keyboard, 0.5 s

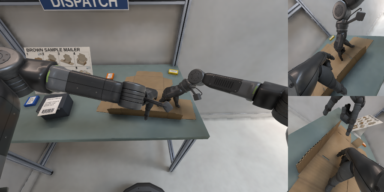R 134 494 425, -4 100 2, -100 -5 8, 74, tips 15 -17 119, 16 100 125, 6 43 75, -10 40 66, -21 38 60. L 33 405 340, 6 99 11, -41 12 -90, 72, tips 15 13 123, 15 -105 124, 6 -44 75, -10 -40 66, -22 -39 60. Base. Head -1 42. Camera 506, 0 70 71, 100 0 0

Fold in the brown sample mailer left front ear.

R> a1 x15 L> a45 r19 w3 i4 e19 l5
